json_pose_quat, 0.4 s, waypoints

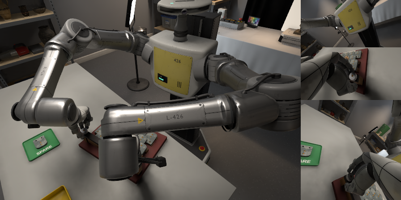R 610 -81 82, -1 0 -100, -71 -70 1, 32, tips 15 27 134, 26 75 136, 7 75 135, -11 43 71. L 582 170 82, -1 1 -100, 71 70 0, 32, tips 15 -27 134, 25 -75 135, 7 -75 135, -11 -44 71. Base. Camera 772 408 589, -58 -50 -64, -63 78 -4
{"right": {"position": [0.610, -0.081, 0.082], "rotation": [0.002, 0.923, -0.384, -0.002], "gripper": 0.032, "thumb": [0.015, 0.027, 0.134], "index": [0.026, 0.075, 0.136], "middle": [0.007, 0.075, 0.135], "ring": [-0.011, 0.043, 0.071]}, "left": {"position": [0.582, 0.170, 0.082], "rotation": [0.004, -0.384, -0.923, -0.002], "gripper": 0.032, "thumb": [0.015, -0.027, 0.134], "index": [0.025, -0.075, 0.135], "middle": [0.007, -0.075, 0.135], "ring": [-0.011, -0.044, 0.071]}, "base": [0.000, 0.000, 0.000]}

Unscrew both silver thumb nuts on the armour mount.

{"right": {"position": [0.605, -0.081, 0.079], "thumb": [0.015, 0.026, 0.134], "middle": [0.007, 0.075, 0.136], "ring": [-0.011, 0.044, 0.070]}, "left": {"position": [0.578, 0.170, 0.079], "thumb": [0.014, -0.027, 0.134], "index": [0.025, -0.076, 0.136]}}
